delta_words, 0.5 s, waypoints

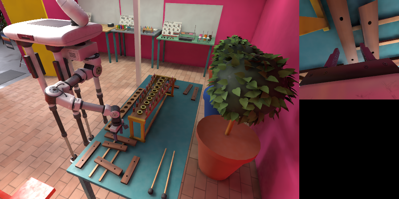R -213 883 793, 1 100 -1, -35 -1 -94, 64. Base. Camera 933, 1 58 82, 100 -1 0

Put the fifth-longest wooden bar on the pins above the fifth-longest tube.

R down 25 B500500500
